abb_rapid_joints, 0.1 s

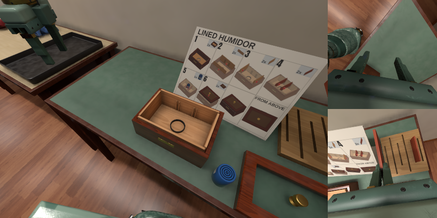R joints 117 77 -83 125 -140 118 26, 465 -378 266, 48 -17 -86, -34 -94 0, 6. L joints 119 63 -87 92 156 -142 7, 484 388 271, 0 0 -100, 99 17 0, 66. Torso joints 281. Base. Camera 165 13 471, 63 11 -77, 17 -99 0
T_ROB_R: MoveAbsJ [117.2,76.9,-82.7,125.4,-140.5,117.7,26.1], vmax, fine, tool0;
T_ROB_R: g_MoveTo 5.9;
T_ROB_L: MoveAbsJ [119.1,62.7,-86.8,92.4,155.7,-141.7,6.8], vmax, fine, tool0;
T_ROB_L: g_MoveTo 66.1;
Set_torso [281.2];
Set_base [0.0,0.0,0.0];

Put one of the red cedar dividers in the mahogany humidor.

T_ROB_R: MoveAbsJ [122.1,73.6,-82.0,132.1,-139.6,126.1,30.7], vmax, fine, tool0;
T_ROB_R: g_MoveTo 0.0;
T_ROB_L: MoveAbsJ [119.2,62.7,-86.9,92.3,155.8,-141.8,6.8], vmax, fine, tool0;
Set_torso [280.2];
